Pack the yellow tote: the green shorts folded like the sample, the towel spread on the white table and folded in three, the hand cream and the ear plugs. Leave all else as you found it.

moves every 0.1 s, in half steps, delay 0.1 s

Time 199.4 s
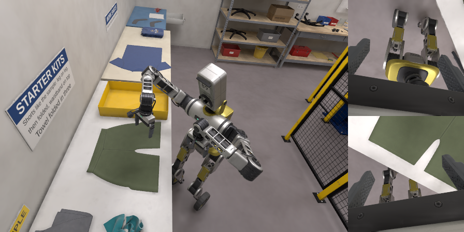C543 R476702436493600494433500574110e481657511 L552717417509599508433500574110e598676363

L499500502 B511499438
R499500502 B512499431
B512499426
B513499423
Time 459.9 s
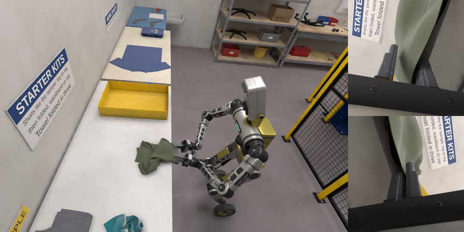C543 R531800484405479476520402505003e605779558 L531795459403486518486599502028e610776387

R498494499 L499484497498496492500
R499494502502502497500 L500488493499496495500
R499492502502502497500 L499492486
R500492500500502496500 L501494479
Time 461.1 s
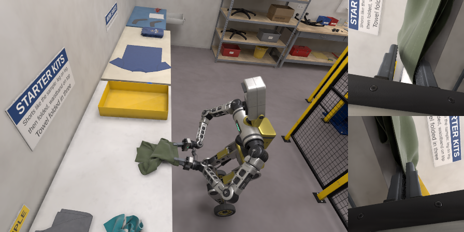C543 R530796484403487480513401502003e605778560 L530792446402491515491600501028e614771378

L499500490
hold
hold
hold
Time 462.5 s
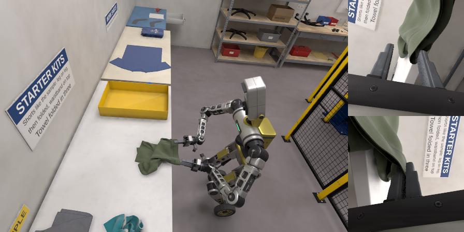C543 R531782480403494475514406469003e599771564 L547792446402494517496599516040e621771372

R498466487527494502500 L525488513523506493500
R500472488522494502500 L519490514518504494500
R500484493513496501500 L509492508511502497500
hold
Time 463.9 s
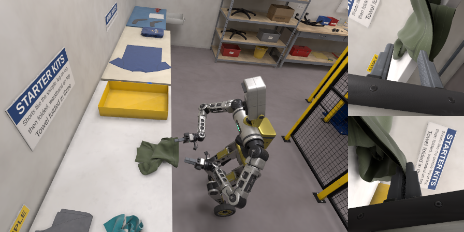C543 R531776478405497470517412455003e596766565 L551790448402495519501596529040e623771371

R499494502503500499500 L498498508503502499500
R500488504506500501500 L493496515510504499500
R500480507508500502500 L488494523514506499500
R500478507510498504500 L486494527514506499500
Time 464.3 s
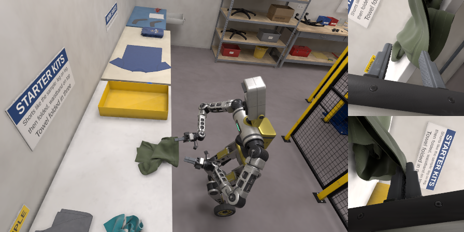C543 R531774479405497470517414452003e596765566 L549789451402494521502594535045e622772373

R500478504510498504500 L486496527513506501500
R500480504508498502500 L488496523513506501500
R500488504506500501500 L493496515510504499500
L499498506504502500500
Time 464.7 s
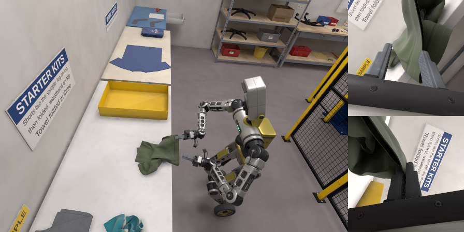C543 R531770480405497469520417447003e595762568 L547788456403492524503590544045e620774376

hold
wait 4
R500498500
hold
hold
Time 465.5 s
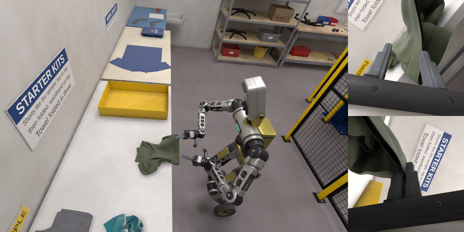C543 R531769480405497469520417447003e595762568 L547788456403491525503590544045e620774376

R500500500
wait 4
R500492496508500502500 L502500497509500496504
R499482490514500504500 L501498494518502494500
R499476486517502506500 L502498492521502492500
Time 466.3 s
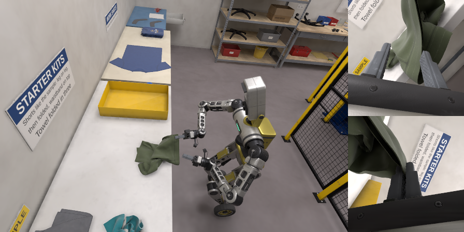C543 R531768479405498469521420443003e594761567 L547788455403491524505587549049e620774375

R500476484519502507500e479482485 L504498493524502491500
R500474481524502507500 L504498493527502491500e503498495
R501472479525500508500 L502498492529502492500e504496493
R500472477525502508500 L504498490531502491505e507498493
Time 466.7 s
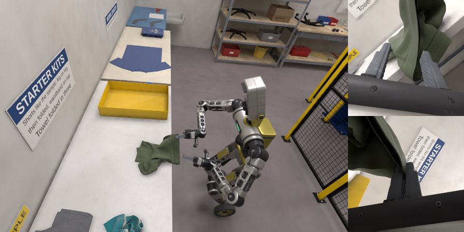C543 R531762475405497469524432431003e589757564 L548788454403493524511575565049e622773374

R501472475526502507500 L504498490532502489504e510498492
R500472474528502508500 L504496490535502489500
R500472474528502508500 L504496490535502489500
R499474471529502506500 L505498489535502489500
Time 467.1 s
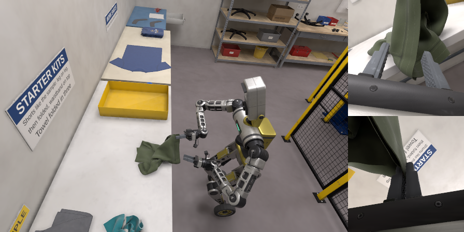C543 R531756470405497470527449418003e585753558 L549787452403494524517555582053e624773372

R500474469529504506500 L505498489534502490503
R500476469528504508500 L505498491532502489500
R500478469528502508500 L504498490532502489500
R499478471526502507500 L504498490532502489500
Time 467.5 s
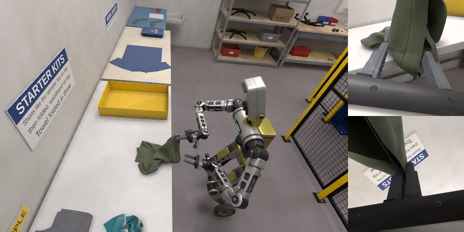C543 R531751463404498472527469409003e580748551 L550787449403495524522531592056e627773370

R499480471525504506500 L504498490530502490503e505494491
R501484472525504506500 L502498492527502491500e502492492
R500484474523502505500 L502498492526500492500
R500486477518502504500 L504498493523500493500
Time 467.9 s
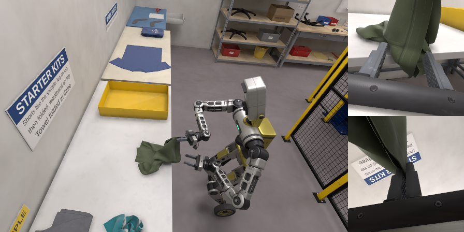C543 R531747457403499474526487404003e577743543 L550786448403497524524510597059e629772369

R501488479517502503500 L503498495520502494500
R500494488
L500500500503500499504
R500500500
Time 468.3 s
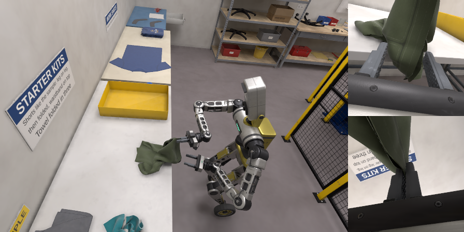C543 R531746455403499475525495403003e577741540 L551786447403497525525500597059e630772368

R500500500502500501500 L500500500
L500500500500500500497
hold
hold
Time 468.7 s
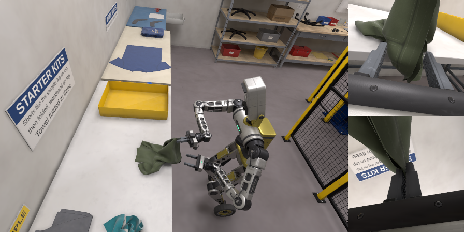C543 R531746454403499475525495403003e577741540 L551786447403497525525500597060e630772368

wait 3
L496496510501494503509
L490494520501488505519
L485492524500482507500
L481492523500480507506
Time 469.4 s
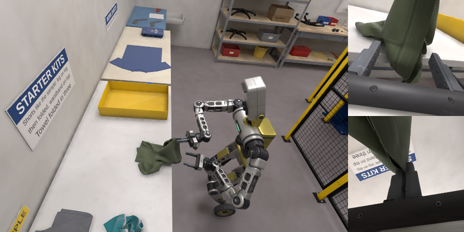C543 R531746455403499475525495403003e577741540 L549785450402494519519500598079e627777374

L475490522502478508500
L469490521501478510500
L462492516500484507500e471516548
L457492513
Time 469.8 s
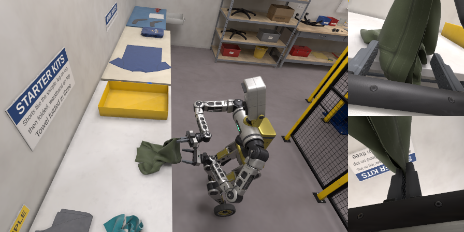C543 R531746455403499475525495403003e577741540 L543783454401488503503500600085e622783386

L453494508
L453494504
L455494501
L461496499
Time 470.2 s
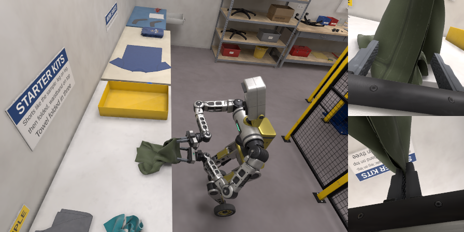C543 R531746454403499475525495403003e577741540 L533782456401487502502500600085e617782389

L476498497
hold
L500500500
hold
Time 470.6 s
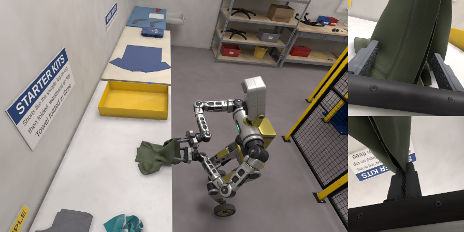C543 R531746455403499475525495403003e577741540 L529781455401487502502500600085e616782390

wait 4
L500500500500500500475
hold
hold
hold
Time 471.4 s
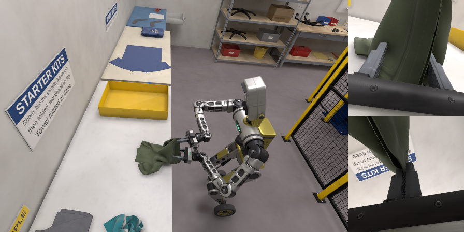C543 R531746455403499475525495403003e577741540 L529781455401487502502500600060e616782390

L500500500500500500490
L500500500500500500490
L500500500500500500490
hold
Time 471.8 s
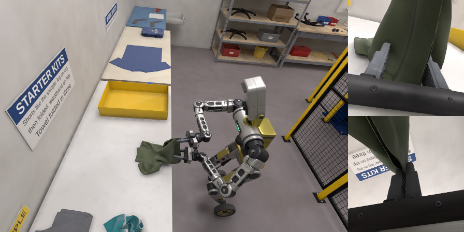C543 R531746455403499475525495403003e577741540 L529781455401487502502500600045e616782390

hold
hold
L500500500500500500490
L500500500500500500490
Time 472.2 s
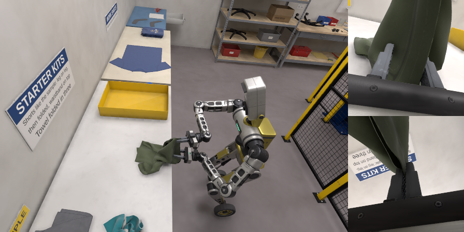C543 R531746455403499475525495403003e577741540 L529781455401487502502500600030e616782390

L500500500500500500490
hold
hold
hold
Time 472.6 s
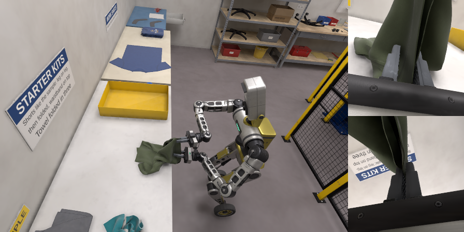C543 R531746455403499475525495403003e577741540 L529781455401487502502500600020e616782390

L500500500500500500490
L500500500500500500490
L500500500500500500495
L500500500500500500495
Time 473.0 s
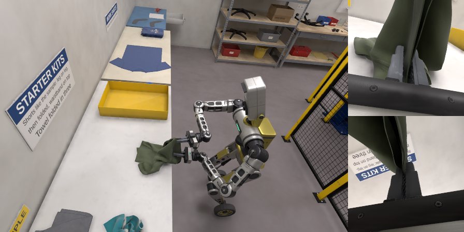C543 R531746455403499475525495403003e577741540 L529781455401487502502500600004e616782390

hold
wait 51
R500500504492500498500 L500500493493500500500
R499502509485500498500 L497500486484500500500
R500506512480500497500 L497502482478500501500e494484480
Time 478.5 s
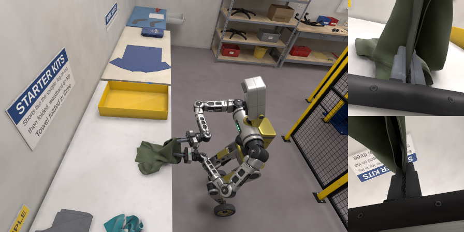C543 R531746455403499475525490404003e577742541 L529781454401488503502506600004e616781388

R501508514479500496500 L497502482477500500500
R501510514478500494500 L496500479474498500500
R501510514475500494500e507514516 L496502479472498499500
R501512514474500493500 L495504478471500498500
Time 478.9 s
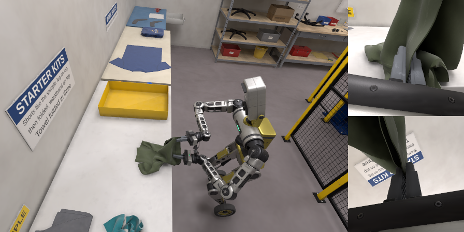C543 R531748458403499475524473407003e578746544 L528782450401489504501525597004e615777384

R501516514474500493500 L493504477468500499500
R499518513471500494500 L494504475468500499500
R500520512469500493500 L496504476468500499500
R500522512469500493500 L495504474465498500500
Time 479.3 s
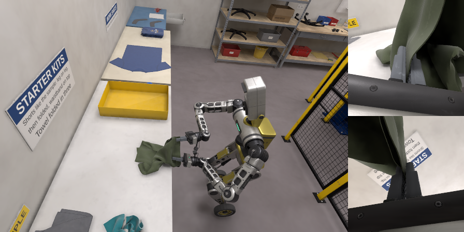C543 R531752461403499475522452415003e581752547 L527783444401491507502547588004e616774379

R500522512469500493500 L495504474463498499500e495476478
R500524507469500493500 L494506475463500499500
R501526505466500494500 L494506475463500499500
R501528503466500494500 L494508475463500499500
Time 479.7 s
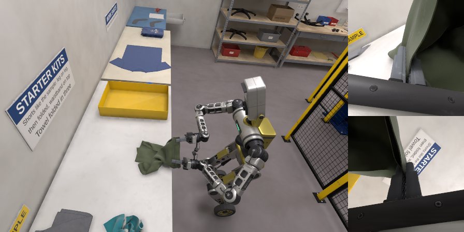C543 R531757463403499475519433429003e584758549 L526784439400494508502569572004e615769374

R501530503467498492500 L493508477464500501500
R500532500469498493500 L493508477464500501500
R500534500469500493500 L495508478464502501500
R500536500469500493500e515526498 L495508478465502500500
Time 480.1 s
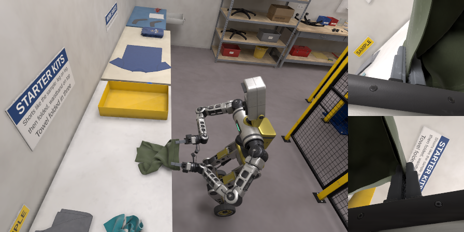C543 R531764463403499475515417446003e588765549 L525785434401496510502586551004e616765371

R503538499469500493500e515524498 L494508480467502501500
R500540500471500494500 L495510481467500501500
R501540498472500492500 L495510481468500502500e496482491
R501538498474500493500 L494510482471502501500
